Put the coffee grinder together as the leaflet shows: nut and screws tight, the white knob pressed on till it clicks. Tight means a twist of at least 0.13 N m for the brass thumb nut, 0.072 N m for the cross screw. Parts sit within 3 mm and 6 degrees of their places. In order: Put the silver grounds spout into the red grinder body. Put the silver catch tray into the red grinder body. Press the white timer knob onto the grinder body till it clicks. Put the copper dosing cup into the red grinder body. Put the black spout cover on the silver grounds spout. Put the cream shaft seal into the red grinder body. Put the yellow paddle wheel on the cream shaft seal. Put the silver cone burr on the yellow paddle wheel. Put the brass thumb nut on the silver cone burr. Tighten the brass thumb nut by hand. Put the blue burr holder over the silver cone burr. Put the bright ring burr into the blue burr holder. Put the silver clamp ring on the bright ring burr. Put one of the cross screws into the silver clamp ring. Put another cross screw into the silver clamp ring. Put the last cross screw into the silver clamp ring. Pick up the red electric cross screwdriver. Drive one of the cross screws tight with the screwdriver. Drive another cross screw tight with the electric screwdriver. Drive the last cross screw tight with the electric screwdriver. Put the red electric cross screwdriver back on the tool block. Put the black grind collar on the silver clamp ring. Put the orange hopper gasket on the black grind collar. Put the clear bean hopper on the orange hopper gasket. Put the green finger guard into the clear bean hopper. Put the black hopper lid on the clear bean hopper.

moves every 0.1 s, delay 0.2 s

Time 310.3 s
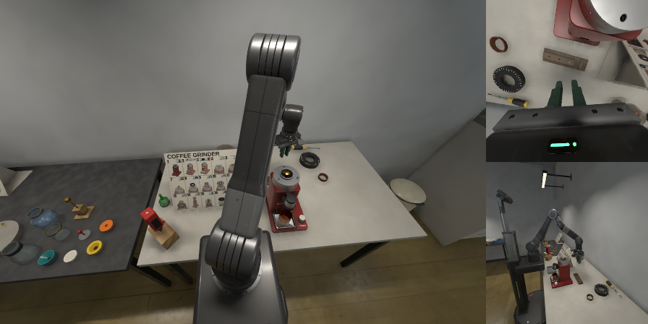C547 R553655407500600500408500461018e517530352

R497546496
R498545495
R499540496
R500533497
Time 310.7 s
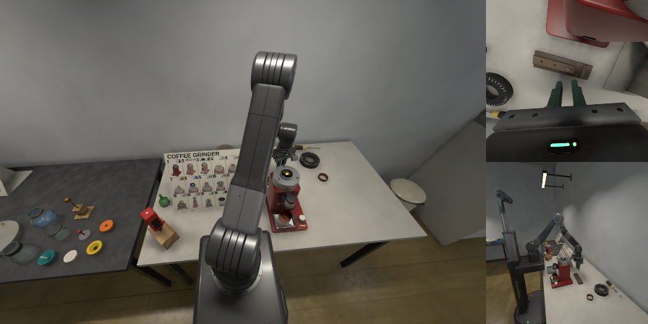C547 R551679405500600500408500461018e521544366

R500524497
R500516498
R500507499
hold
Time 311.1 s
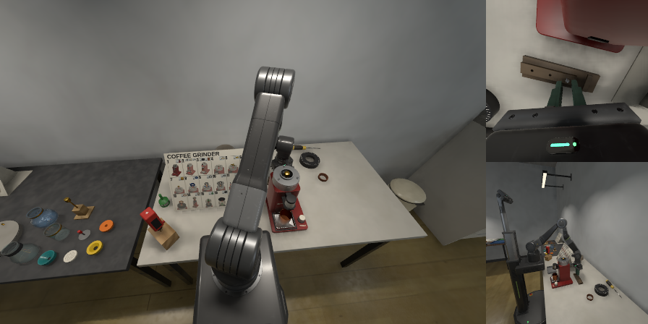C547 R551693404500600500408500461018e524553372

R499499499
hold
hold
R499501500
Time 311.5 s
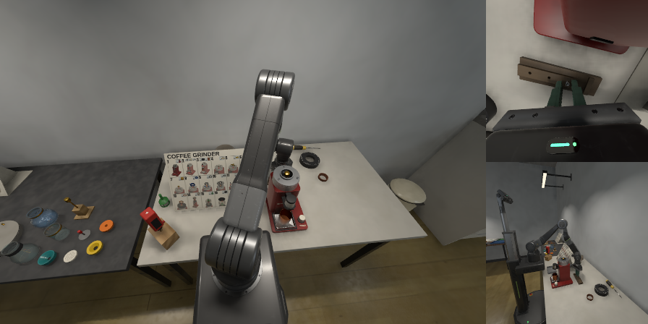C547 R552694404500600500408501461018e524553372

R499503500
R499504500
R499503499
R499502499
hold
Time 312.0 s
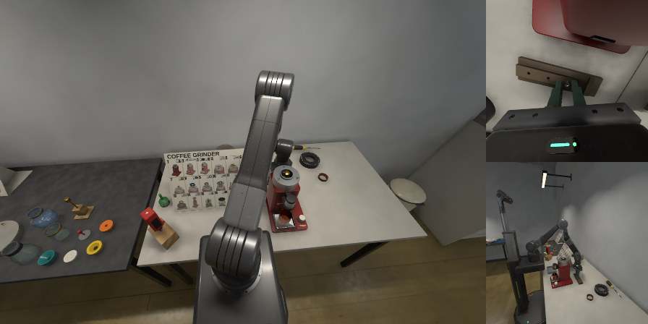C547 R551696405500600500408501461018e524554373

hold
hold
R500499499500500500492
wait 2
R499499499
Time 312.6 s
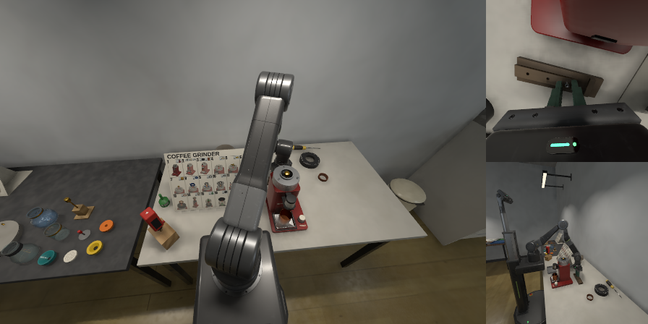C547 R552696405500600500408500461018e524555373

hold
hold
hold
hold
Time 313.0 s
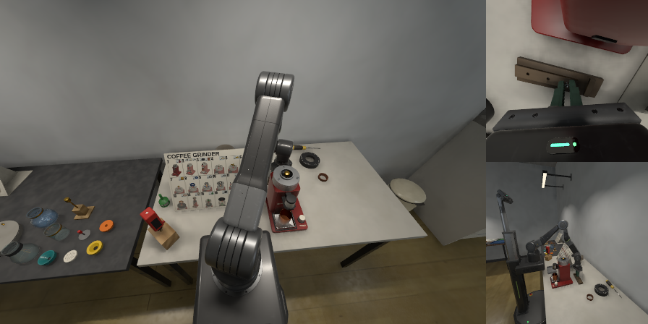C547 R551696405500600500408500461009e524555373

R499499499500500500496
hold
hold
hold
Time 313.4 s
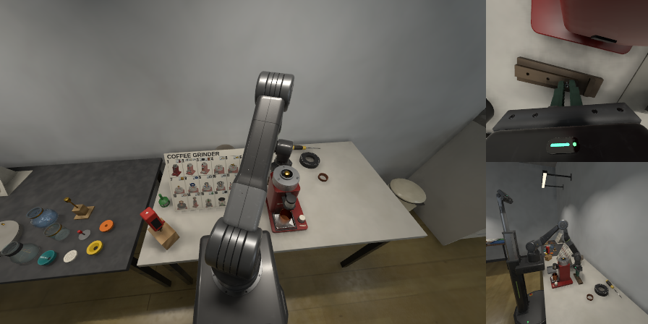C547 R551696404500600500408500461009e524555373

hold
hold
R500499499500500500497
hold
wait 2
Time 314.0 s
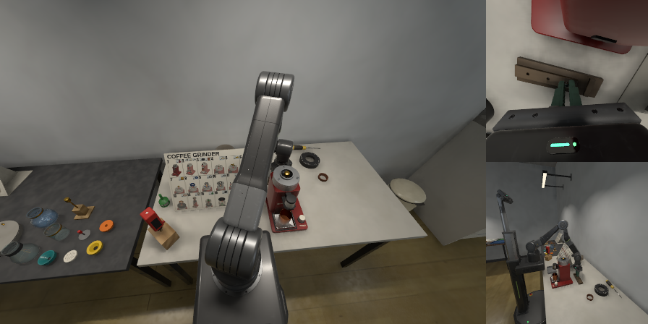C547 R551696404500600500408500461008e524555373

R499497499
R499494499
R499487499
R499479499
R500468499
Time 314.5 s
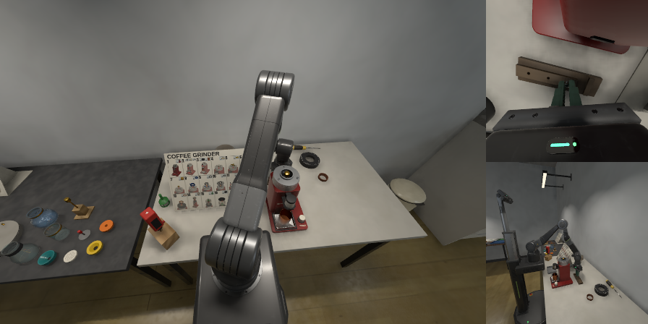C547 R551693404500600500408500461008e524552371

R500460499
R499456499
R498455499
R498455500
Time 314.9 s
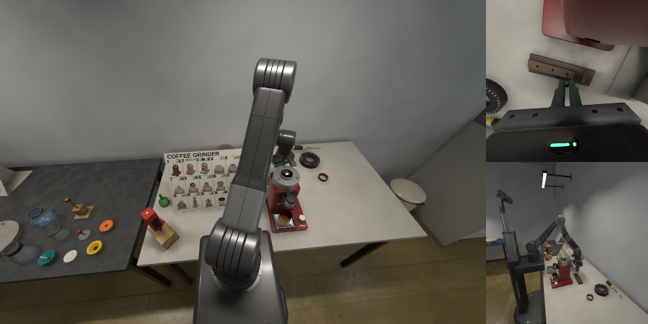C547 R551677404500600500408500461008e521541363

R498455500500501500500
R497456499500502500500
R496456497500503500500
R494455495499505500500
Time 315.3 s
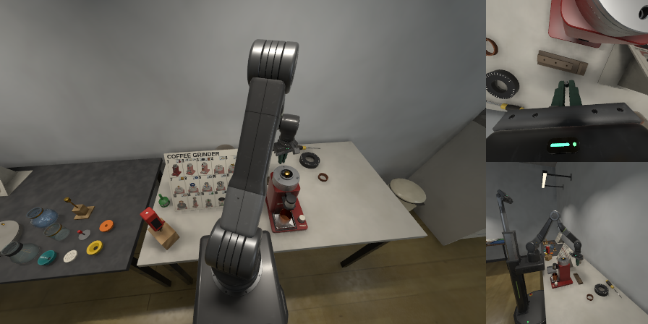C547 R551660405500600501407501462008e518532355

R493455494499508500500
R492457491500510500500
R492462485500509500500
R493476472500506500500
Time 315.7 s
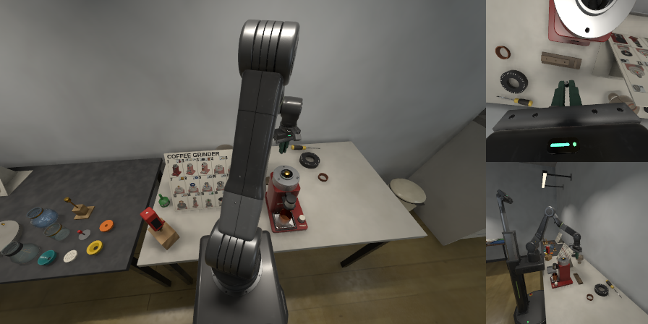C547 R548638402500600500404501473008e512521340

R496491461
R498500460
R499505466
R500509475
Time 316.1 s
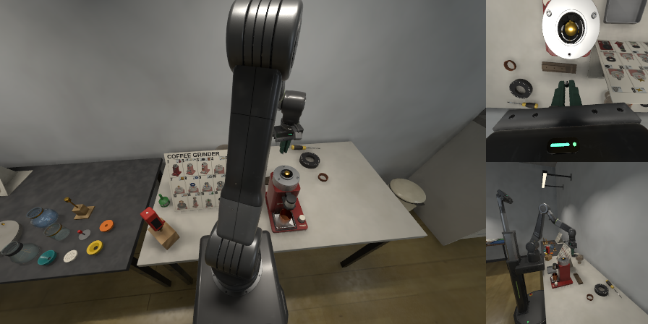C547 R546632388500600500402501479008e509514327

R500512482
R500511488
R500509493
R500505496
